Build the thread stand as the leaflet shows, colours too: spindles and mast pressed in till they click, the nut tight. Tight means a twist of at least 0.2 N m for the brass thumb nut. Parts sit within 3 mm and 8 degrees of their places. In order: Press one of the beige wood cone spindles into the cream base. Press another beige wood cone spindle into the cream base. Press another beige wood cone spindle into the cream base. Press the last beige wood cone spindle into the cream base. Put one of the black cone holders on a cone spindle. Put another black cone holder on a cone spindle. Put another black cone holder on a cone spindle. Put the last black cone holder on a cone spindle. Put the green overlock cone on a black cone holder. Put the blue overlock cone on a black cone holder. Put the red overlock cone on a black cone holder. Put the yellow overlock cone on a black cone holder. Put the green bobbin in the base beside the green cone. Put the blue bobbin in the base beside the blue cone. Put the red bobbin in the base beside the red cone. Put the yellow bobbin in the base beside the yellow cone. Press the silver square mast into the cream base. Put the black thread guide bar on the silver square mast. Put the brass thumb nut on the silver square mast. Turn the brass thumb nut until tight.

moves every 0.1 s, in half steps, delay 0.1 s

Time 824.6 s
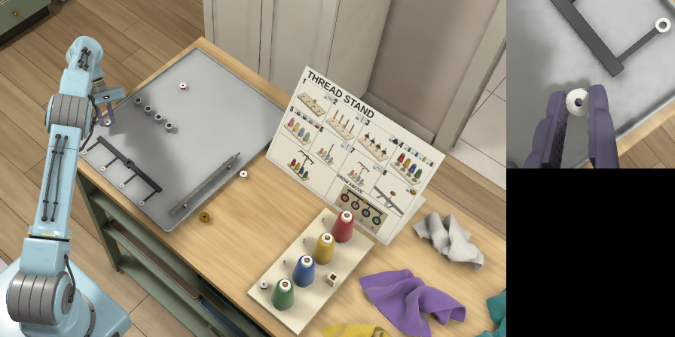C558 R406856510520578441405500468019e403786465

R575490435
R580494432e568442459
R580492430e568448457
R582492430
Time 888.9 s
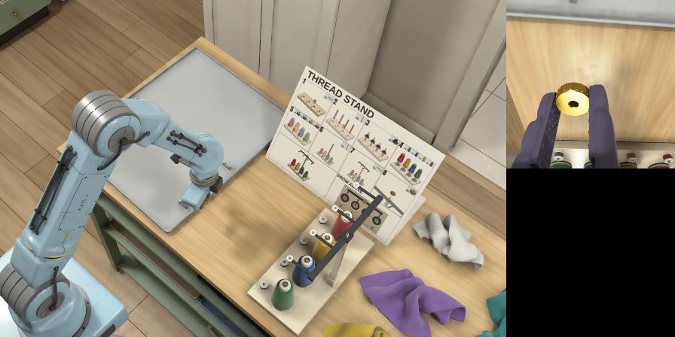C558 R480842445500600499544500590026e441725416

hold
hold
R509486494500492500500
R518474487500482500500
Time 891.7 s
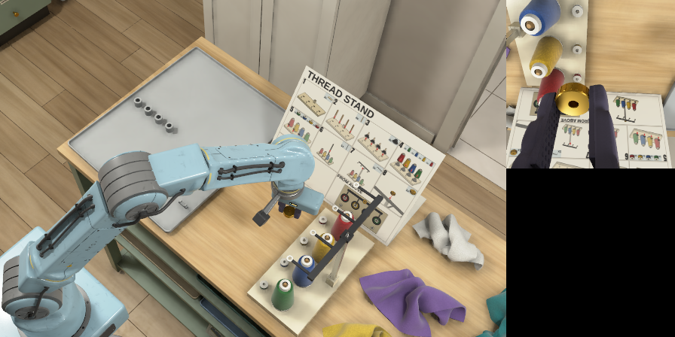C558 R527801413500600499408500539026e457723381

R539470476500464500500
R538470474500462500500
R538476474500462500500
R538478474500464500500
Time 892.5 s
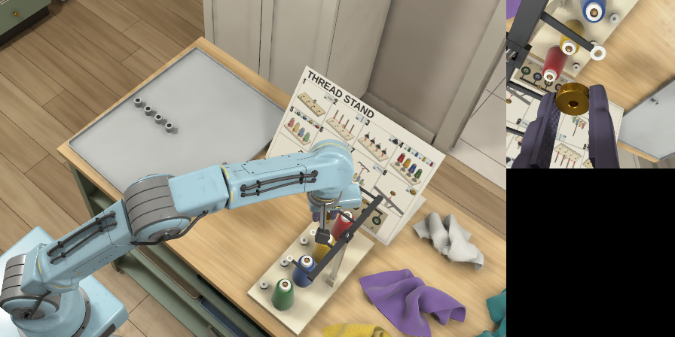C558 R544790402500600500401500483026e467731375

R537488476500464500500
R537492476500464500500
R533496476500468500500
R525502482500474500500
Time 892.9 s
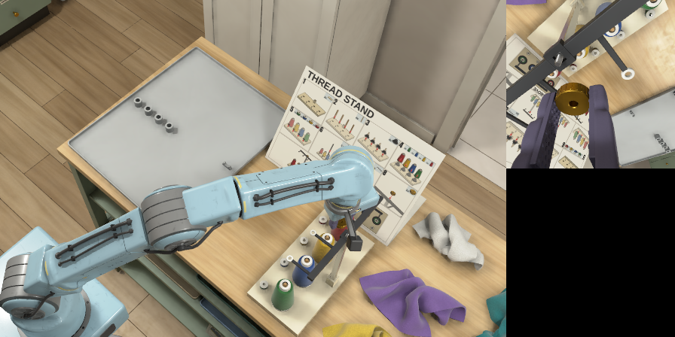C558 R552787396500600500410500457026e474739374

R515512490500484500500
R506520497500492500500
R502514500
hold
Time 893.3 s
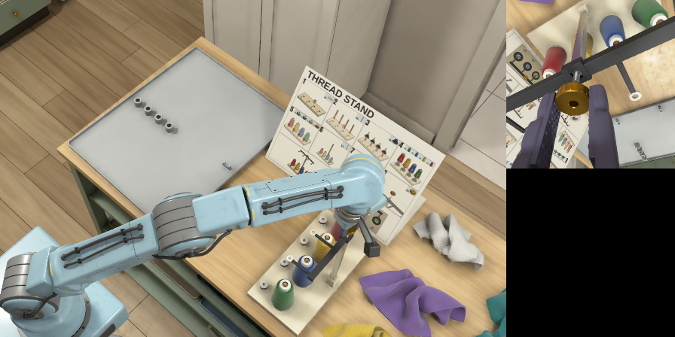C558 R556790394500600500417500445026e477743374

R500500500
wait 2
R500504500
R498510502498500500500
R498512502
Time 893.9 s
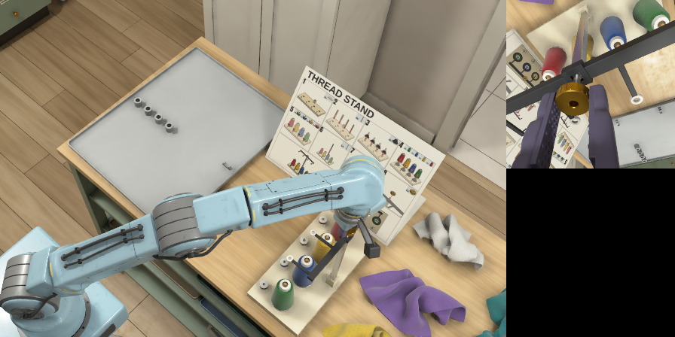C558 R556790394500600500417500444026e477743374

R500510502
R500508500
R500508500
hold
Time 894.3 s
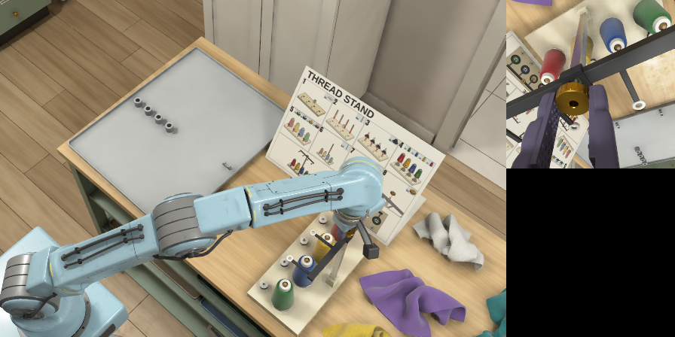C558 R556793394500600499417499444026e477743374

R500502500
hold
hold
hold
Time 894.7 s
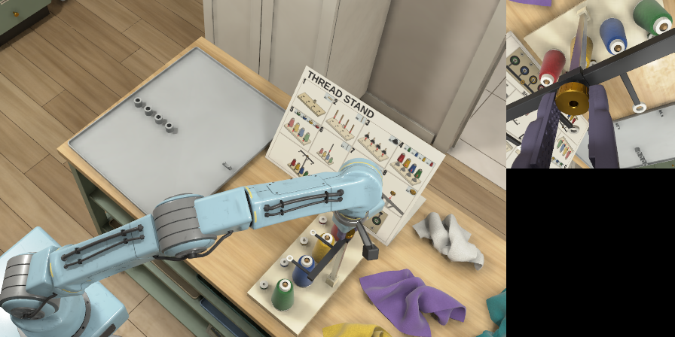C558 R556794394500600499417499445026e477743373

R500502500500504498500
R500504502500510498500
R498502502500524500500
R499502506500542500500
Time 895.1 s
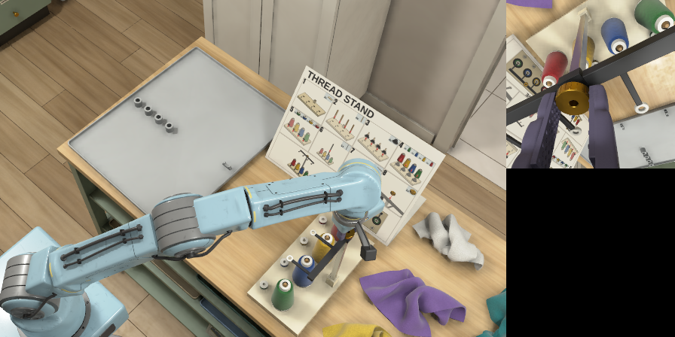C558 R556794394500600499414500450025e477743373

R499502508500568500500
R500502510500590500500
R502502510500598500500
R504502510500600500500e506508513
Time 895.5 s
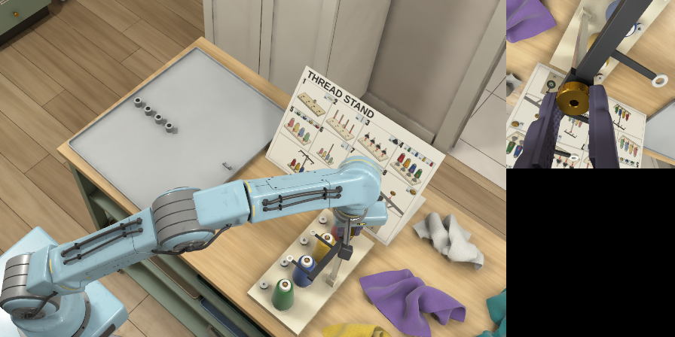C558 R556794396500600499400500504024e477742376

R506502509500598500500
R506502509500598500500
R508500509500600500500
R509500507500602500500
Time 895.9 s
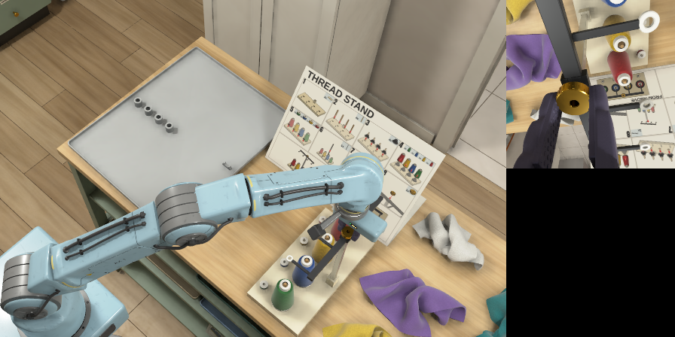C558 R557794398499600499430500571024e478744380

R511500504500600500500
R511500502500598500500
R510502500500600500500
R510502496500600500500
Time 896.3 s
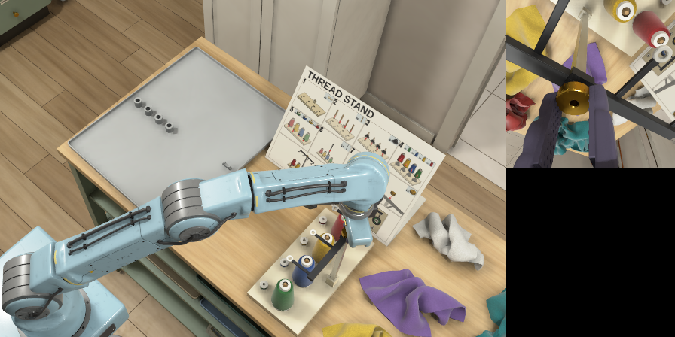C558 R559794398499600500500500600024e479748384

R509502494500600500500
R509502494500600500500
R507502493500600500500
R507500491500600500500
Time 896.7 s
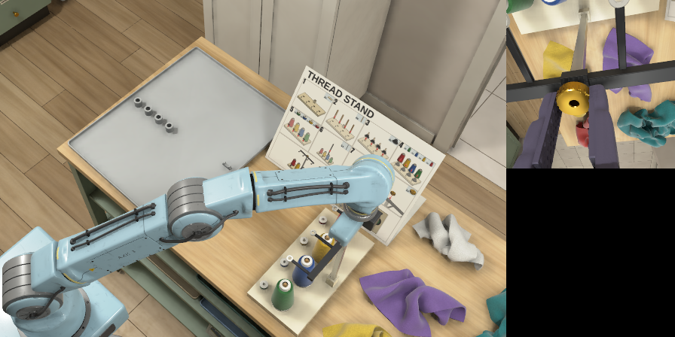C558 R561794397499600501569500573024e481751386

R504502489500600500500
R502502489500600500500
R500502490500600500500
R498502490500598500500
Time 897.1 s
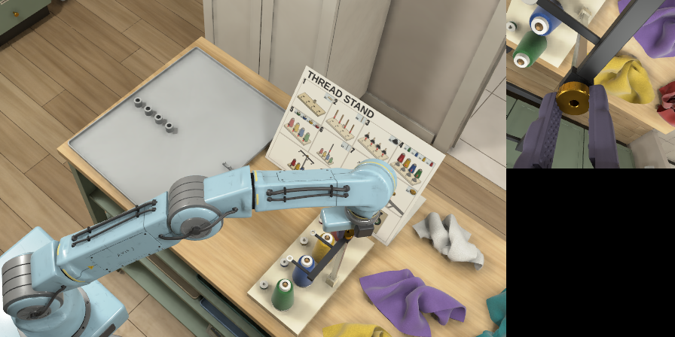C558 R562794395500600501600500504024e481751387

R496502490500598500500
R494502491500600500500
R492502491500600500500e487484508
R491502495500598500500
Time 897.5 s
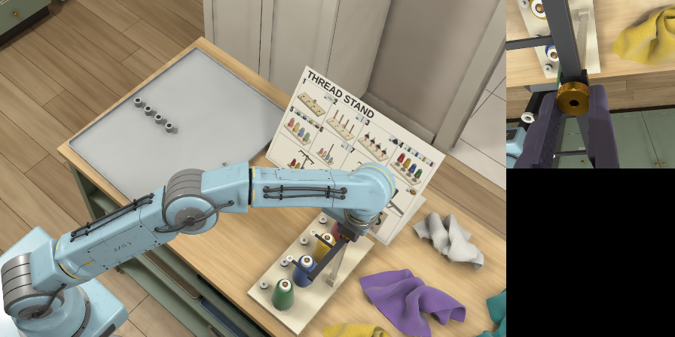C558 R561794393501600501575500434024e480750389

R489502496500600500500
R489502498500598500500
R492502499500582500500
R494502501500560500500
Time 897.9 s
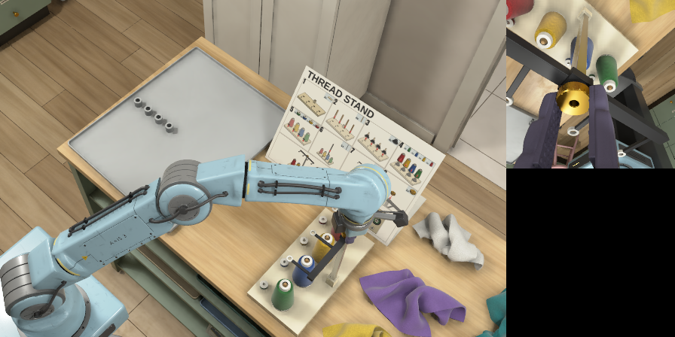C558 R559794392501600500512500401024e477747393

R496502501500534500500
hold
hold
R501500496498486500514
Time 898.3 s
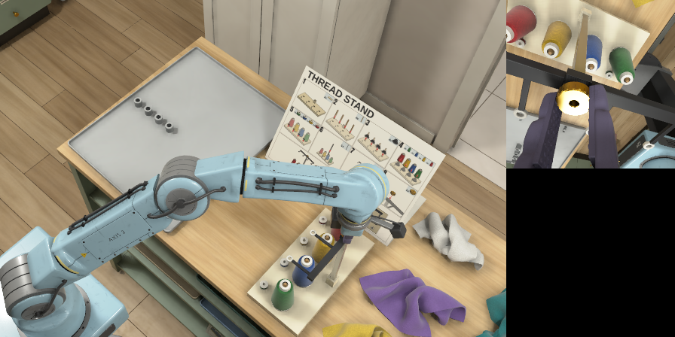C558 R558794392501600500490500400024e476747395

R503500493498468500511
R507500495500438500500
R512498500500412500500
R515500504500400500500
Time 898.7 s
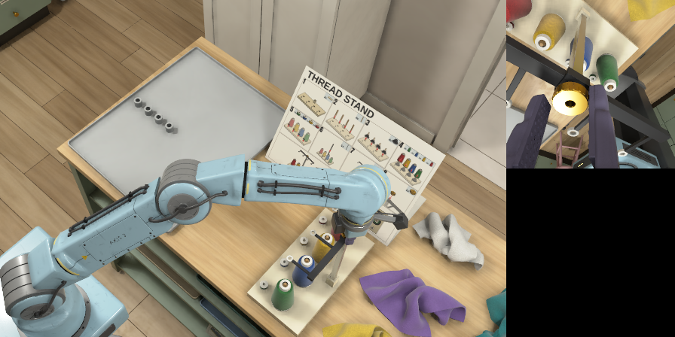C558 R559794392501600500524499403035e477747393

R513500506500398500500
R509500509500400500500
R510500511500398502500
R508502513500396502500
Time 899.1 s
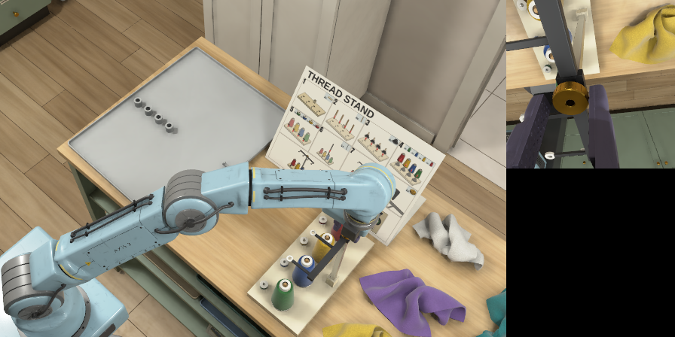C558 R562794393501600501586499448035e480749389

R506502511500400500500
R500500514500400500500
R498500514500398500500
R498500512500398500500
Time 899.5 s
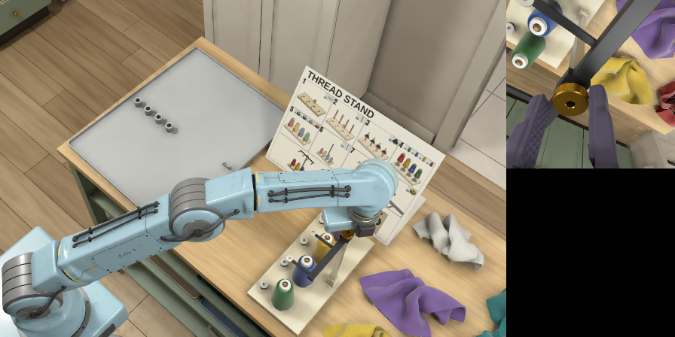C558 R563794396500600501597500523035e482753387

R494498513500398500500
R492500511500398500500
R489500510500398500500
R487500506500398500500
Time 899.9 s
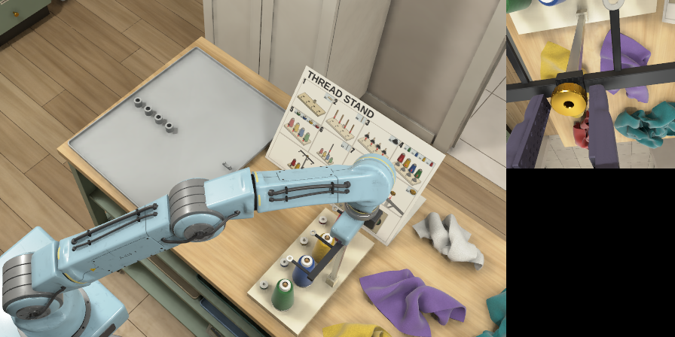C558 R561794398499600501552499585035e482752386

R487500504500400500500
R486500502500398500500
R486500500500400500500
R486500498500400500500
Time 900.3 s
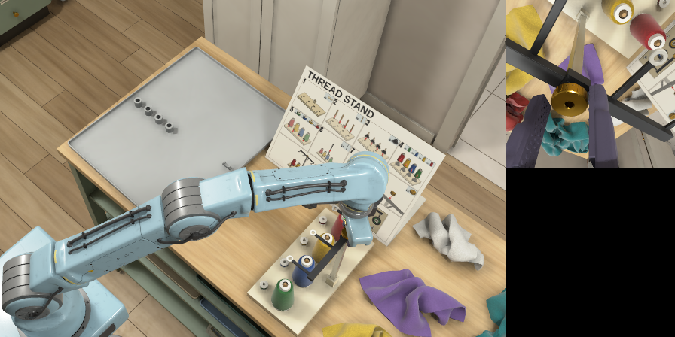C558 R559794399498600500478499598035e480748384

R487500494500398500500
R491498491500398500500e490484473
R492500489500398498500
R492500487500400500500
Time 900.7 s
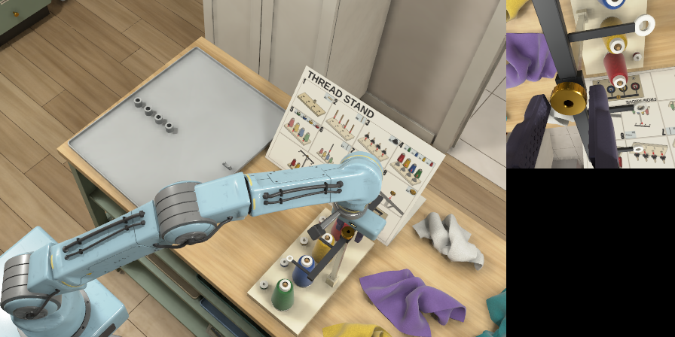C558 R556794398499600499415499553035e477744380

R494500489500400500500
R498500486500400500500
R500500486500404500500
R502500488500418500500
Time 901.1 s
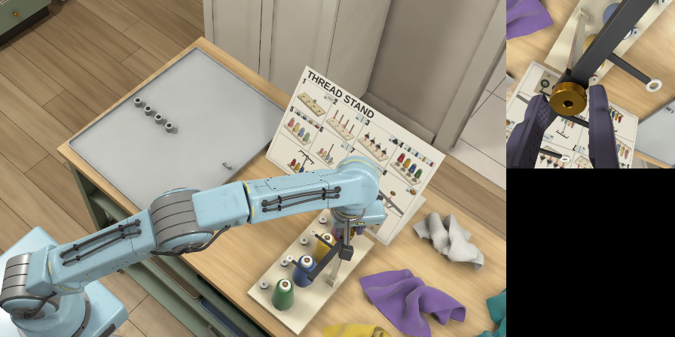C558 R555794395500600498402499479035e476741375

R503500491500440500500
R503500495502466500500
hold
hold
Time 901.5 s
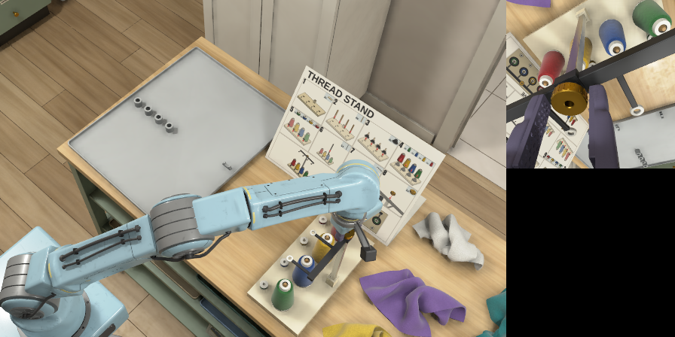C558 R555794394500600499417500444035e476741372

hold
hold
R502500502500500500465
R504500501500504500500
R504502501498524500500
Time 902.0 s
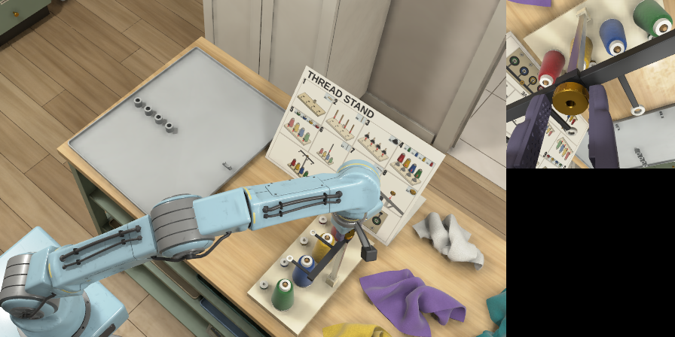C558 R556794394500600499417500445031e477742372

R501500504500548500500
R499502506500574500500
R497502509500592500500
R500502510500598500500
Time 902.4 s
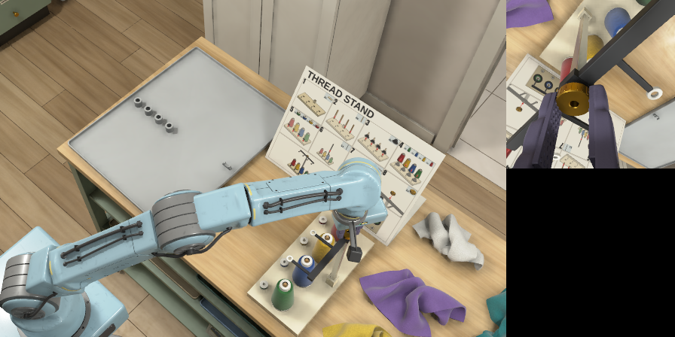C558 R556794395500600499401500485024e477742375

R501502508500600502500
R503502508500600502500
R504502510500602500500e508510513
R505502507500600500500
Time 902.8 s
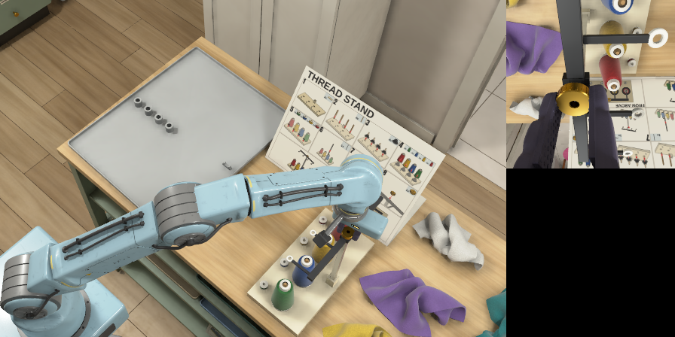C558 R557794397499600500418500557024e477743379

R507502505500600502500
R507502505500600502500
R509502503500602502500
R508502501500600502500
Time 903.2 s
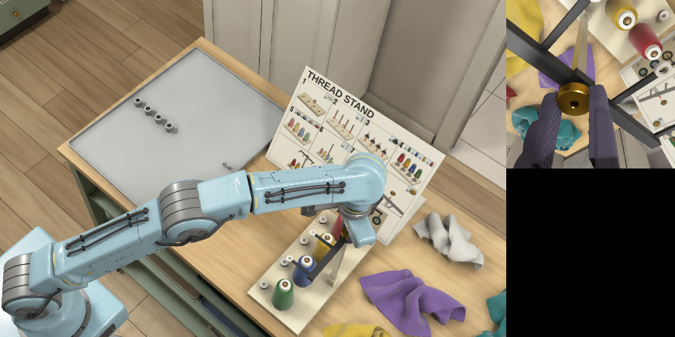C558 R559794398499600500480500598024e479746382

R508502501500602500500
R508502499500600500500
R508502497500600502500
R507502495502600500500
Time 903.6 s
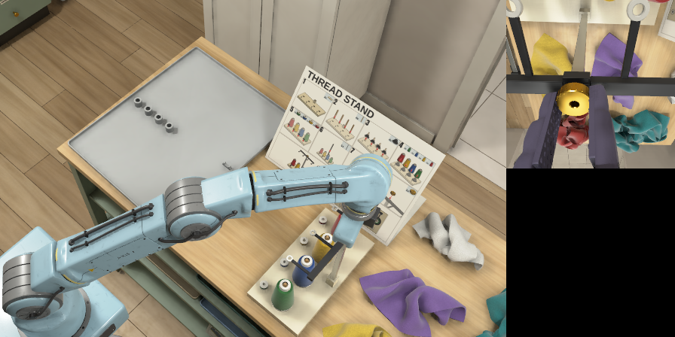C558 R561794398500600501553500585024e480749385

R505502493502600500500
R503502493500600500500
R503502493500600500500
R501502492502602500500
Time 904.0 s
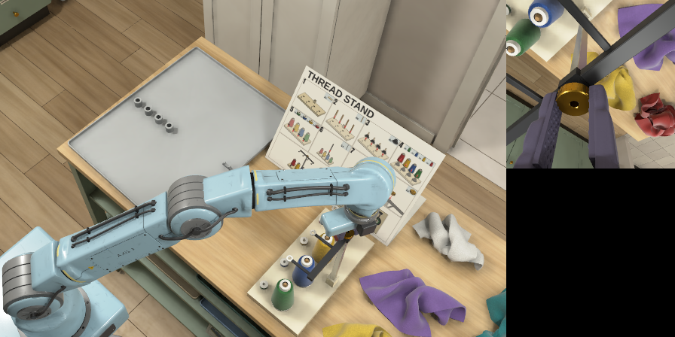C558 R562794396500600500597500524024e481751387

R499502492502600500500
R497502492500600500500
R495502493500600500500
R495502493500600500500
